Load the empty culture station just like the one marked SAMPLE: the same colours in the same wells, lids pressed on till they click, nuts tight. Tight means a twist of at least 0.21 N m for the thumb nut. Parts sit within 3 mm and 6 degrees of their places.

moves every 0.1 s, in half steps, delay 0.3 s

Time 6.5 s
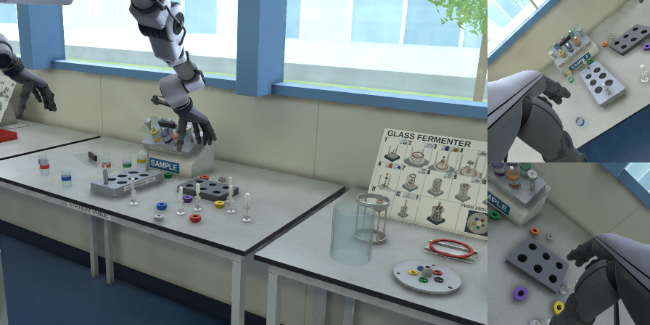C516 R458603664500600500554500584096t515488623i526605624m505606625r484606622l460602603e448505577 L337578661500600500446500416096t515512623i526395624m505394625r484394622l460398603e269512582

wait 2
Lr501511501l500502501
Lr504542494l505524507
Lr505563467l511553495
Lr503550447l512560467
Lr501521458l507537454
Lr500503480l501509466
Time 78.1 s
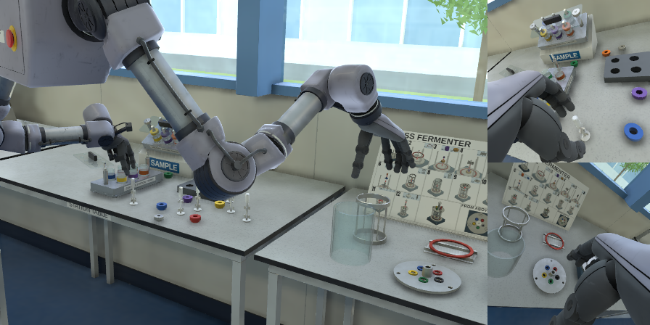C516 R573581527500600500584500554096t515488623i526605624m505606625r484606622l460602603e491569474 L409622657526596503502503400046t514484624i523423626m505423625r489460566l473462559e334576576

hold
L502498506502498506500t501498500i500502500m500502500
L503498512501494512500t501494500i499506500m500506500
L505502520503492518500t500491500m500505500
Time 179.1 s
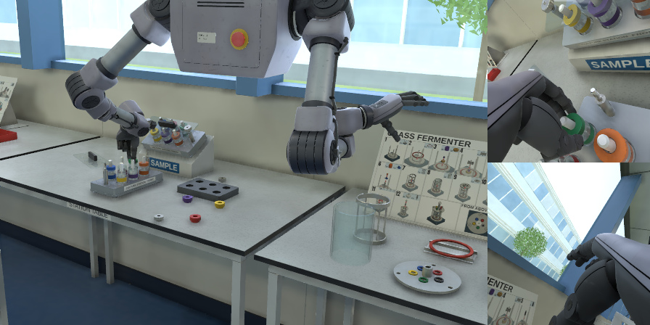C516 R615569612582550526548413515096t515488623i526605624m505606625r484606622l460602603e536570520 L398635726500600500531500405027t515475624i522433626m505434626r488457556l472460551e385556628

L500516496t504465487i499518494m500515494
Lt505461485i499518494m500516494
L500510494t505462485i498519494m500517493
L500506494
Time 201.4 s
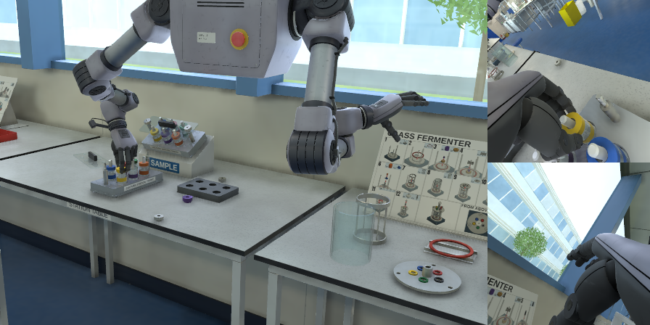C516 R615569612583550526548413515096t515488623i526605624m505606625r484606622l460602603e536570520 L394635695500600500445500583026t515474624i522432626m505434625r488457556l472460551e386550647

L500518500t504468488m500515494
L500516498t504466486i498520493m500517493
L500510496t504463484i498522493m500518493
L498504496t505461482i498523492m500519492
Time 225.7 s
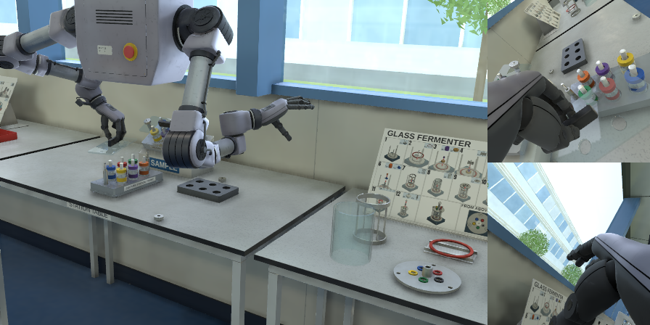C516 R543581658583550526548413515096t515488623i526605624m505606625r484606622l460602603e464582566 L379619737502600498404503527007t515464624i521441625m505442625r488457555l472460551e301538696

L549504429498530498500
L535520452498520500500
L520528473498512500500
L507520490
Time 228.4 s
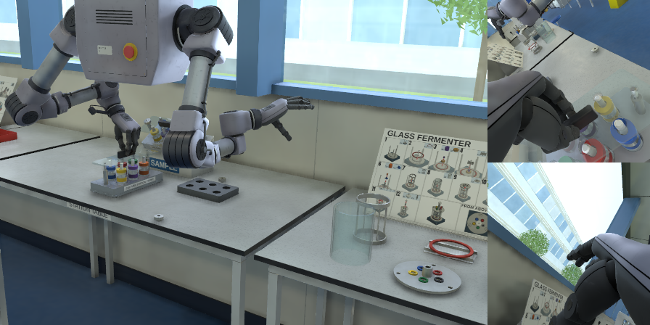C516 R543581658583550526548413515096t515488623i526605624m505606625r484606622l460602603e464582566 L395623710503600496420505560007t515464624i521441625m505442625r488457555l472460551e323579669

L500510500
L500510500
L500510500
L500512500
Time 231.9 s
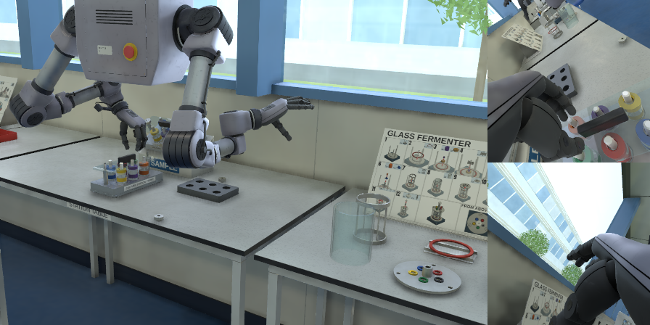C516 R543581658583550526548413515096t515488623i526605624m505606625r484606622l460602603e464582566 L401619719504600496408505539032t515478624i522431626m505431626r489460566l473462559e325580673

L507500511500490500500
hold
hold
hold
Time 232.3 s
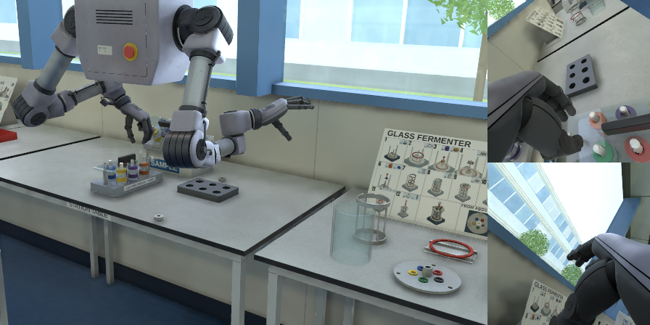C516 R543581659583550526548413515096t515488623i526605624m505606625r484606622l460602603e464582566 L404616726505600497403506523029t515476624i522432625m505432625r489460566l473462559e327581676

B498499497
B490497486
B477494471
B464490455
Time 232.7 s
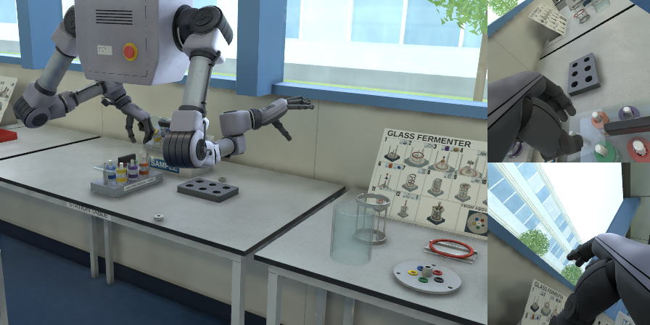C516 R543581658583550526548413515096t515488623i526605624m505606625r484606622l460602603e464582566 L405616727505600496402505520029t515476624i522432625m505432625r489460566l473462559e328581675

B454488442
B448487433
B444486429
B444486429
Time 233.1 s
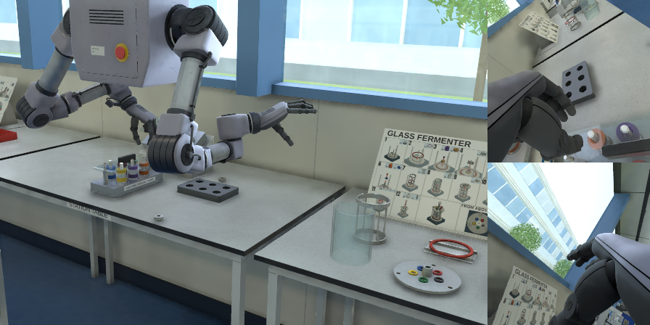C516 R543581636585550518549413510096t515488623i526605624m505606625r484606622l460602603e457583554 L412616717504600496405505530029t515476624i522432625m505432625r489460566l473462559e330581674

B446487432
B453489441
B462491451
B474493466
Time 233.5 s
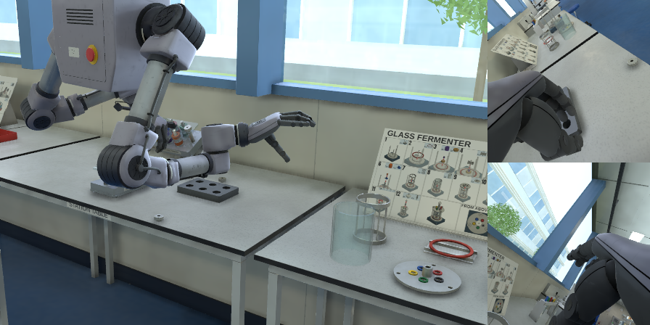C516 R535581587587550500550413500096t515488623i526605624m505606625r484606622l460602603e435582526 L424616694503600495413505549029t515476624i522432625m505432625r489460566l473462559e334582669

B488496483
hold
hold
hold
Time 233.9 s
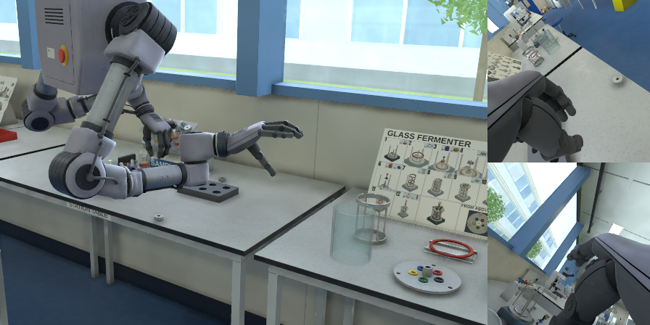C516 R525581558586550489550413494096t515488623i526605624m505606625r484606622l460602603e415582509 L428616678503600495420505559029t515476624i522432625m505432625r489460566l473462559e337582665

hold
hold
hold
L513502513500494500500t500503500i500496500m500496500
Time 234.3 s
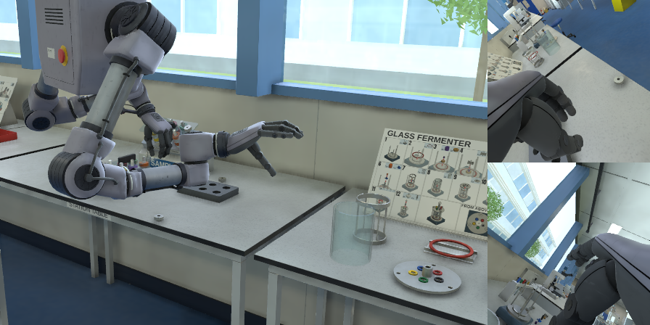C516 R525581559586550489550413494096t515488623i526605624m505606625r484606622l460602603e414582508 L428616679503600495420505559029t515476624i522432625m505432625r489460566l473462559e337581665

L526506526500486500500t500505500i501494500m500493500
L543516541502476500500
L557526552502470502500
L566532559502466502500
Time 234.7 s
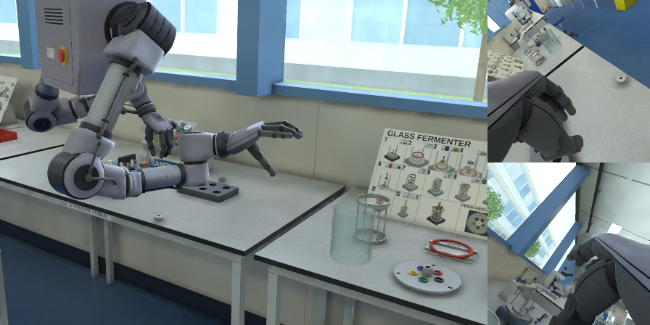C516 R525581559586550489550413494096t515488623i526605624m505606625r484606622l460602603e414582508 L430616681503600495418506557032t515477624i523430625m505430625r489460566l473462559e338582665

L570532563502462502500
L570538567504460502500
L570540565504462502500
L570540563504462500500
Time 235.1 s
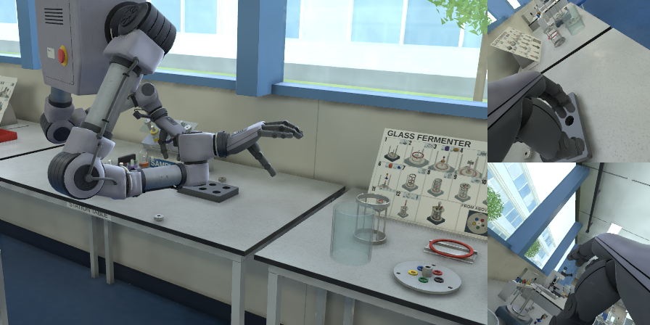C516 R525581559586550489549413494096t515488623i526605624m505606625r484606622l460602603e414583508 L442622692503600496407504538040t515480624i523426625m505425625r489460566l473462559e353590660

L570538565504462500500
L570538567504462502500
L568536565504462502500
L568540565504462502500
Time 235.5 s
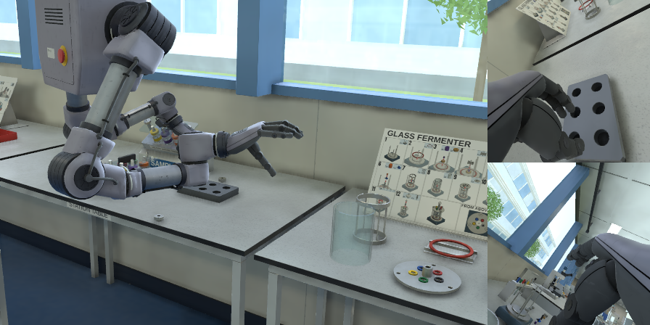C516 R525581559586550489550413494096t515488623i526605624m505606625r484606622l460602603e414583508 L457630706503600497401503510040t515480624i523426625m505425625r489460566l473462559e372595657

L566542565504462502500
L560542562504464502500
L552540556504468502500
L539534543502476500500
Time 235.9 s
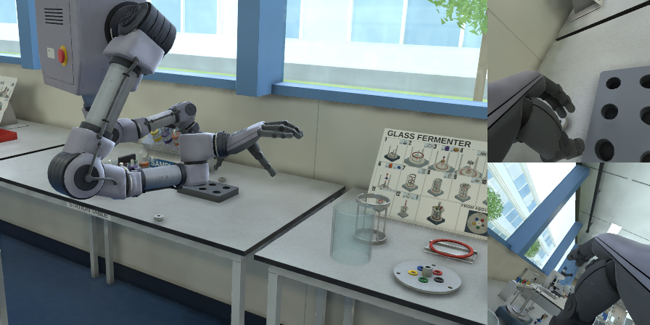C516 R525581559586550489550413494096t515488623i526605624m505606625r484606622l460602603e414583508 L471639720501600499401501483040t515480624i523426625m505425625r489460566l473462559e390593659

L526526530502484500500
L513514517
hold
hold
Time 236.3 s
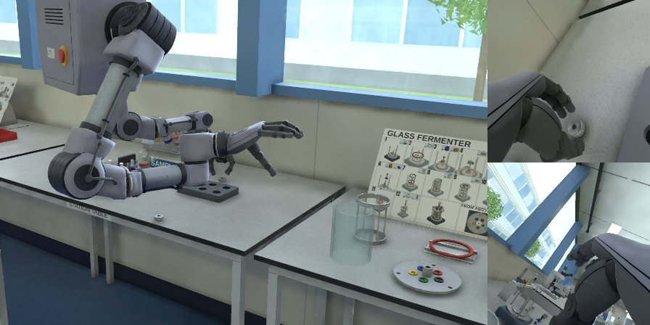C516 R525581559586550489549413494096t515488623i526605624m505606625r484606622l460602603e414582508 L481646730500600499407500463040t515480624i523426625m505425625r489460566l473462559e405588663

hold
hold
hold
L500502502
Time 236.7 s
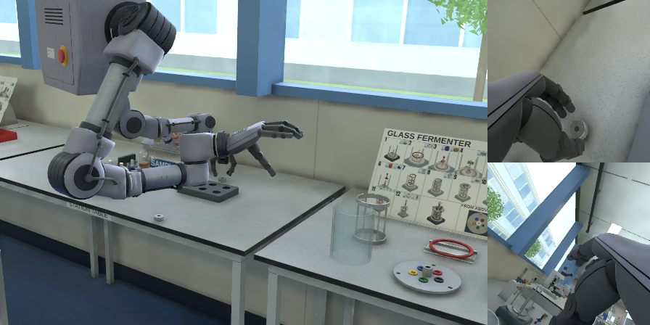C516 R525581559586550489550413494096t515488623i526605624m505606625r484606622l460602603e414582508 L482647732500600500408500461040t515480624i523426625m505425625r489460566l473462559e407587664

hold
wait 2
L498508502
L498516502500498500500
L498520502
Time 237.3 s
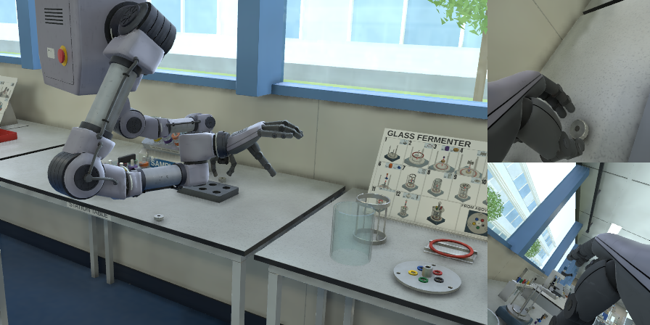C516 R525581559586550489550413494096t515488623i526605624m505606625r484606622l460602603e414582508 L482648732500600500408500461040t515480624i523426625m505425625r489460566l473462559e407586664

L498520500
L498516502
L500512502
hold
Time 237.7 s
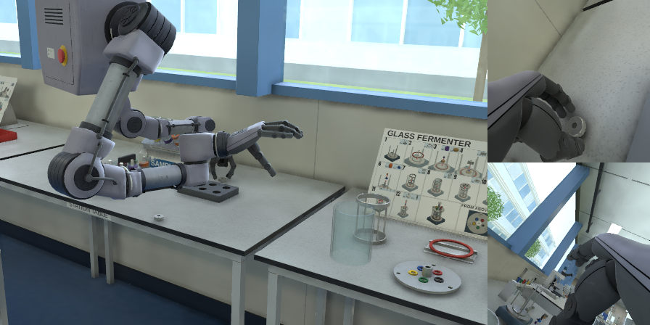C516 R525581559586550489550413494096t515488623i526605624m505606625r484606622l460602603e414582508 L482651732500600500408500461040t515480624i523426625m505425625r489460566l473462559e407586665

hold
hold
hold
hold
Lt500498500i500501500m500501500
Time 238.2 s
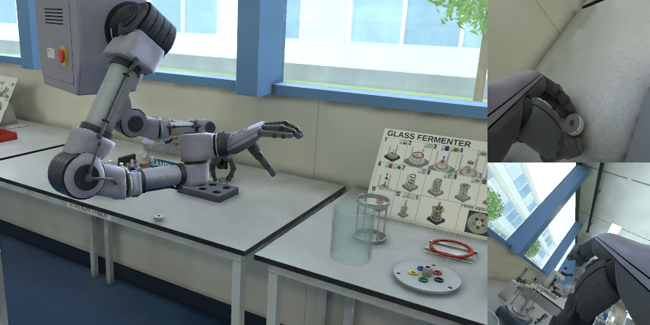C516 R525581559586550489550413494096t515488623i526605624m505606625r484606622l460602603e414582508 L482653733500600500408500461040t515480624i523426625m505425625r489460566l473462559e408586665

Lt500494500i500504500m500505500
Lt500491500i499508500m500508500
Lt500490500i499510500m500510500
Lt500494500
Lt501489497i500504499m500504498r500500499
Lt504472489i499512496m500509495r500500497l500500498
Lt506459478i498520491m500516491
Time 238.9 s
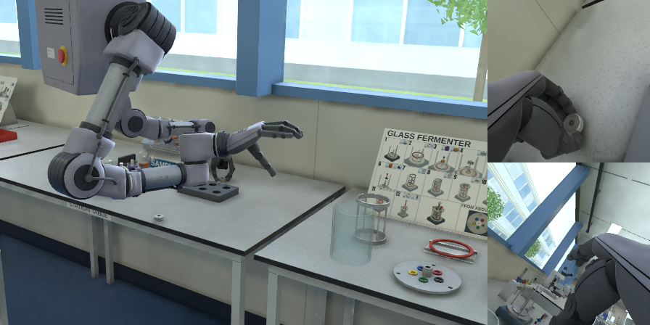C516 R525581559586550489550413494096t515488623i526605624m505606625r484606622l460602603e414582508 L482653733500600500408500461025t514472624i522433625m505433625r489460566l473462559e408586665

L500498500t506462480i498523491m500517492r500500497l500500497
L500486500t506464482i498525491m500518492r500500497
L498470500t505472488i498522493m500515494l500500498
L496444500t505474489i498520494m500513495r500500497l500500498
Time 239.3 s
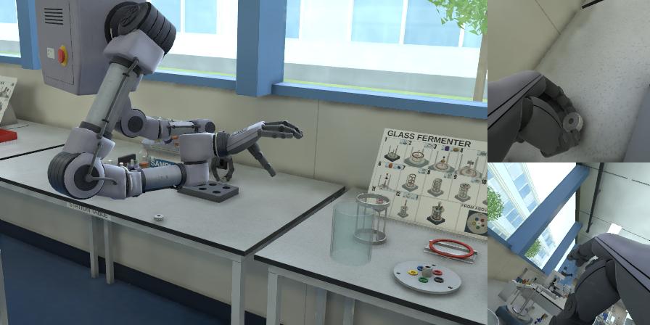C516 R525581559586550489550413494096t515488623i526605624m505606625r484606622l460602603e414582508 L482653733500600500408500461018t514467623i522432625m505437623r489460563l473462558e408586665

L496422502m500512495l500500498
L494404502r500499497l500499498
L492392503500498500500t506470487i498520493m500513494l500499498
L484386501t506468485i498522492m500515494r500499498l500499498
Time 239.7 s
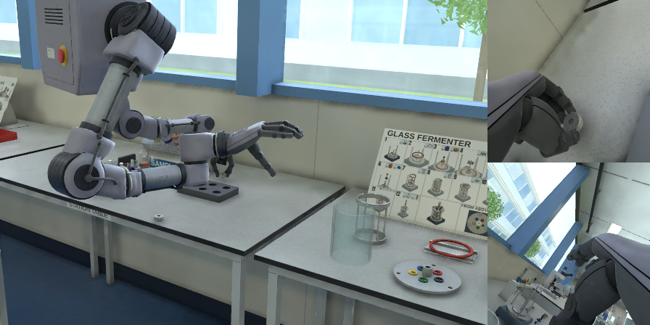C516 R525581559586550489550413494096t515488623i526605624m505606625r484606622l460602603e414582508 L481647732500600500408500461018t513468623i522433625m505437624r489460560l473462555e406587664

L476388500500496500500t506467484m500515493r500499499
L466392500500494500500t506467485r500499499l500499499
L454398501498492500500t506468485m500514494r500498499l500499499
L434410501498490502500
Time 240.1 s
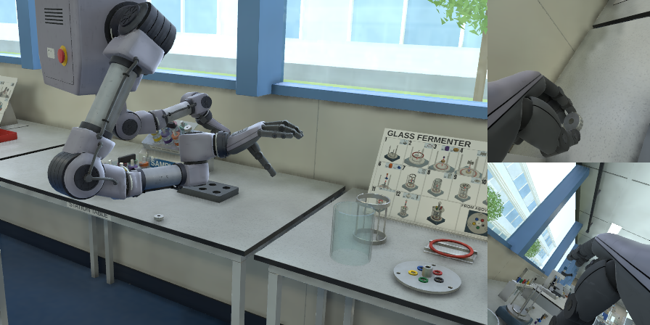C516 R525581559586550489550413494096t515488623i526605624m505606625r484606622l460602603e414582508 L479625732500600501409501460018t514468623i522433625m505438624r488459557l473461552e403588665

L418430502498488502500t505469486m500513494
L400462501498486500500
L388490500500486500500
L384512500500486502500
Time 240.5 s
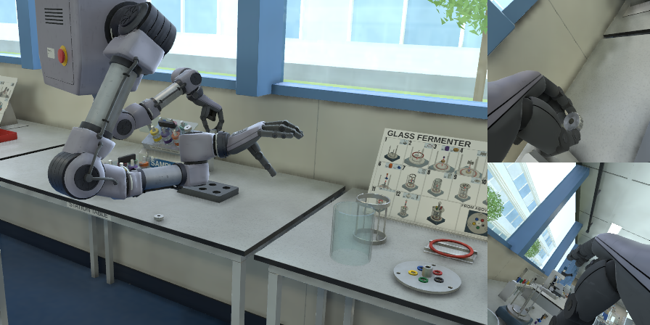C516 R525581559586550489550413494096t515488623i526605624m505606625r484606622l460602603e414582508 L469604732501600501411501454018t514468623i522433625m505438624r488457556l472460551e397588669

L386522500498488500500
L390526502498490500500t505470487i498521493
L390528502500492500500
L396538501500494500500t505473489i498519493m500511495
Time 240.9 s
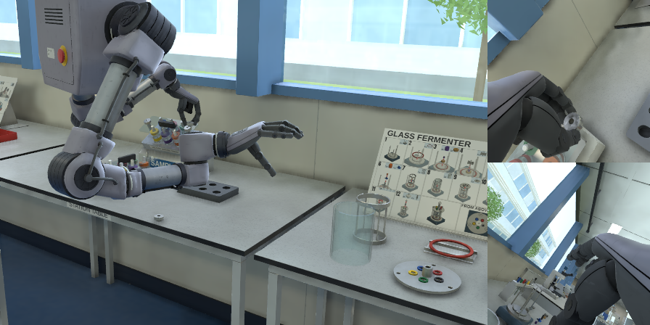C516 R525581559586550489550413494096t515488623i526605624m505606625r484606622l460602603e414582508 L447600732500600501416501445018t514468623i522433625m505438624r488457556l472460551e369587674

L402548499498496500500t505472488i498520493
L422560499t505470487m500512495
L442568500
L466564500t504473489i498519494m500511496
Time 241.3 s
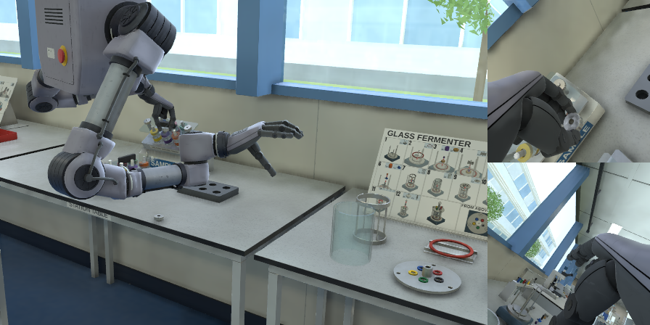C516 R525581559586550489550413494096t515488623i526605624m505606625r484606622l460602603e414582508 L426605733500600501420501440018t514468623i522433625m505438624r488457556l472460551e330565682

L486548501t504478492i499516495m500508497
L498526502
L500508500
Lt503479493i499515495m500507497
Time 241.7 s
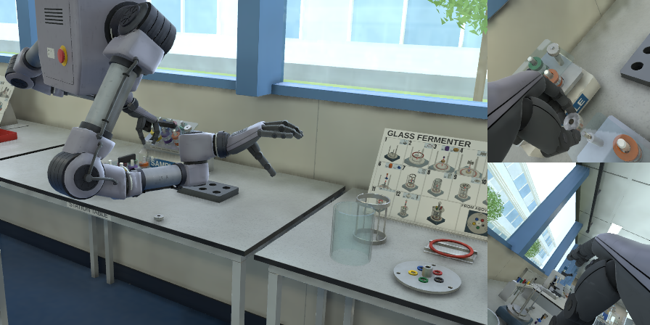C516 R525581559586550489550413494096t515488623i526605624m505606625r484606622l460602603e414582508 L411619732500600500420500439018t515468624i522433625m505438624r488457556l472460551e319552683

hold
L500500500t503477492i499516495m500508497
L496504500500500496500
L494508500500500494500t504476491
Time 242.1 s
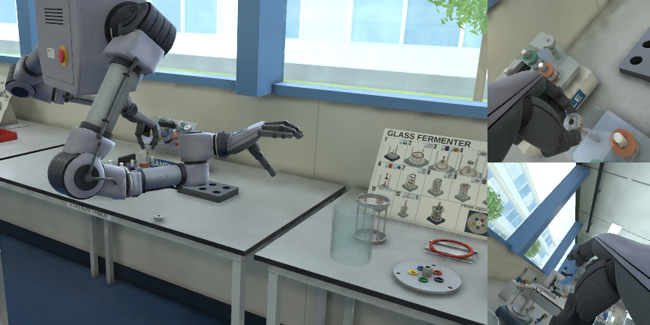C516 R525581559586550489550413494096t515488623i526605624m505606625r484606622l460602603e414582508 L410623732500600500420500439019t515469624i522433625m505438624r488457556l472460551e320557680

L494510500
L498510498
L502510498i499516495
L500510500
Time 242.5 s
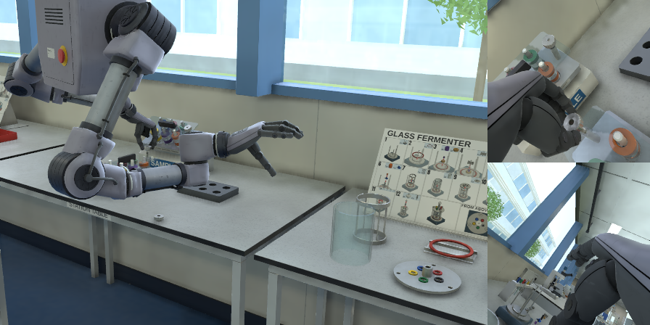C516 R525581559586550489550413494096t515488623i526605624m505606625r484606622l460602603e414582508 L410624732502600500420502439018t515469624i522433625m505438624r488457556l472460551e319556680

L498510500
L498510500
L500510498
L500512498m500509496
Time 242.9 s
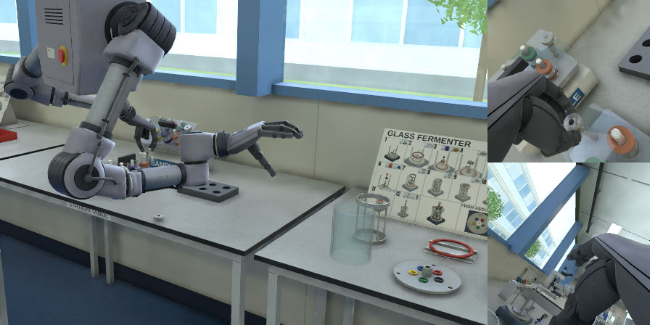C516 R525581559586550489550413494096t515488623i526605624m505606625r484606622l460602603e414582508 L410626732503600501420503440018t515469624i522433625m505438624r488457556l472460551e320559677

L500512498
L500512498t504473489i498519494m500510496
L498512498t504469487i498521493m500512495
L500500498t505466484i498522492m500514494
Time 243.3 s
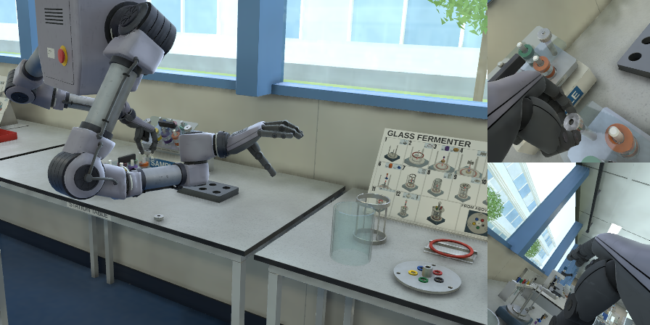C516 R525581559586550489550413494096t515488623i526605624m505606625r484606622l460602603e414582508 L409628732503600501420502439018t515469624i522433625m505438624r488457556l472460551e321562675

Lm500513494
Li498522491
hold
hold
